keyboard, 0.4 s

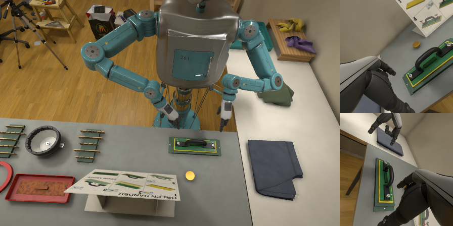R 52 851 469, 0 100 0, 79 0 -61, 62, tips 15 -6 125, 15 99 126, 7 44 74. L 313 850 480, 0 100 0, -1 0 100, 62, tips 15 6 125, 15 -99 126, 6 -43 74. Base. Camera 1857, 5 85 52, 100 -6 0

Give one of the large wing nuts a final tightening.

esc
